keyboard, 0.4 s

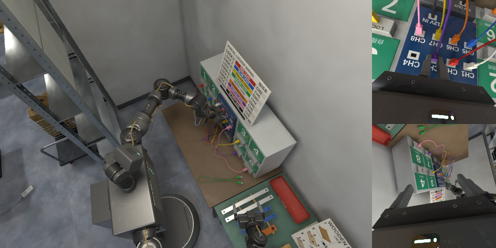R 182 1245 223, -3 57 82, -100 0 -4, 110. L 119 1317 800, 62 73 28, -42 1 91, 15. Base. Camera 1643, -9 86 49, 100 10 0

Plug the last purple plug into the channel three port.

L> z13
